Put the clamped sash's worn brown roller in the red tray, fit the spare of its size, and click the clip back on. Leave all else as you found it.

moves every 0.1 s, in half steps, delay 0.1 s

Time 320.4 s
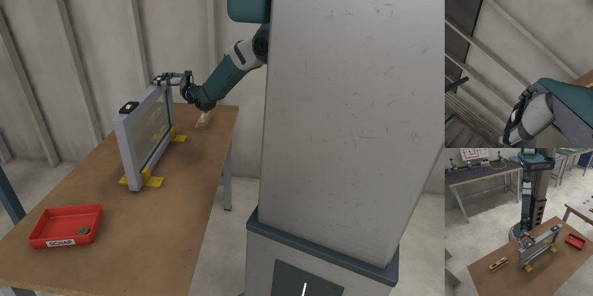C532 R438585515402493521521501598054t515500625i515594626m506543574e528536423

hold
Rt500503500i500497500
Ri500496500
Rt500503500
Rt500498500i500496500
Ri500496500
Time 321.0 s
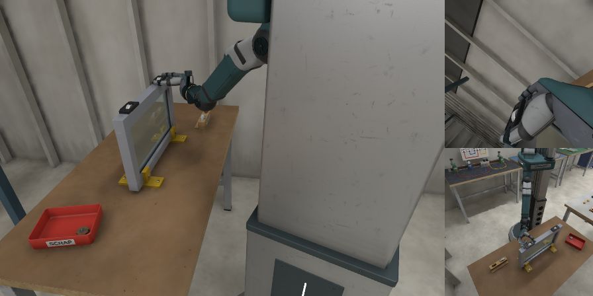C532 R438585514402493521521501598051t515500625i515589626m506543574e528536423

Rt500499500i500501500
Rt500505500i500498500m500500498
Rm500500497
Ri500498500m500500497
Rt500504500i500497500m500500497
Rm500500497
hold
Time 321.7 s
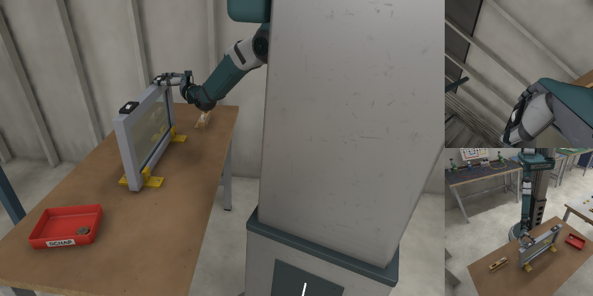C532 R438585514402493521521501598049t515502624i515588626m506543571e528536423

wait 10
Rt500502500i500499500
Rt500501500i500499500
Rt500498500i500502500
Rt500498500i500503500
Ri500502500
Ri500503500m500500501
Rt500501500m500500503
Rm500500504
Rm500500504
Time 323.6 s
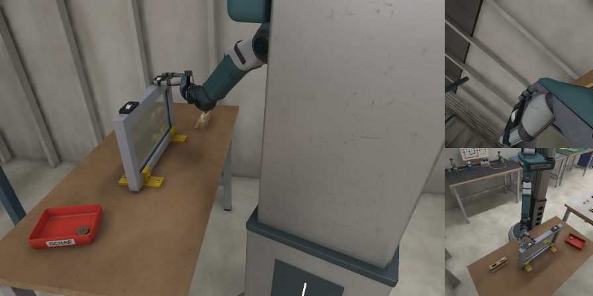C532 R438585515402493521521501598053t515500624i515592626m506543571e528536423

hold
hold
R500502500
R500500500
hold
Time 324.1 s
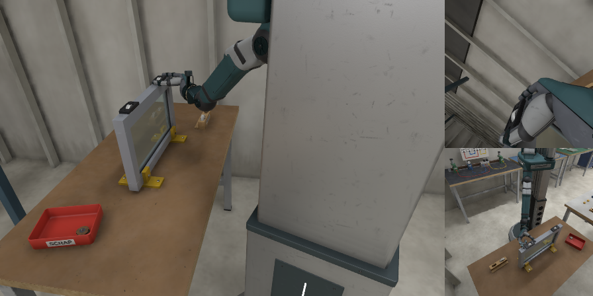C532 R438585514402493521521501598052t515501624i515592626m506543574e527535424

hold
hold
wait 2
R502502499e503504498
R502506499e503510498
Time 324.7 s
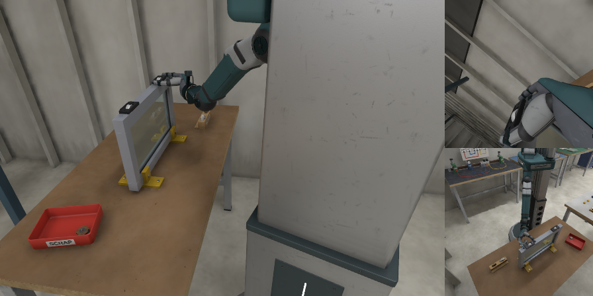C532 R438585514402493521521501598052t515501624i515592626m506543574e527535424

R500506500e502510499
R500504500e500506500
R500502500
hold
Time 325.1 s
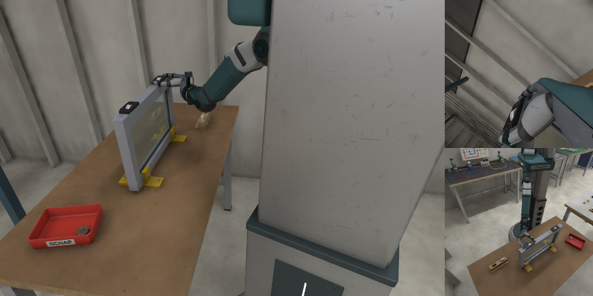C532 R438586514402493521521501598052t517501624i516592626m506543574e528537423

Rt498501500
hold
Rt498506500i499496500
hold
Rt499501500i500496500
Rt499502500i500501500
Rt499505500i500497500m500500499
Rm500500497
Rt498506500
Rm500500497
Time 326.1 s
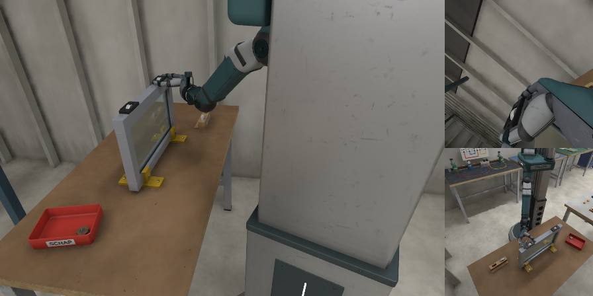C532 R438586514402493521521501598048t517503624i516589626m506543573e528537423

hold
Ri500497500m500500498
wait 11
R502498503
R502494503e500490503
Re500490503
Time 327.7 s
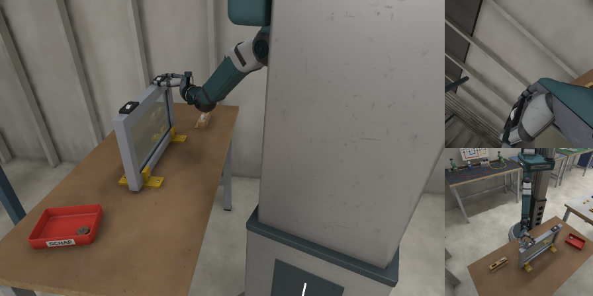C532 R438586514402493521521501598048t517503624i516589625m506543569e528537423

R503496500
Rt501505501
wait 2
R501496502
R501494502
R501492502
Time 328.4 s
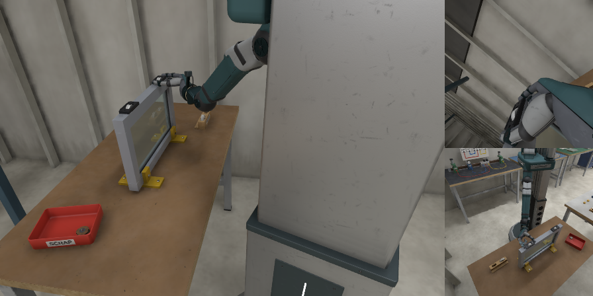C532 R438585514402493521521501598048t515503624i515589625m506543569e528536423

hold
Rt502505500i500497500
R503500500t501504500
Rt498504500i500497500
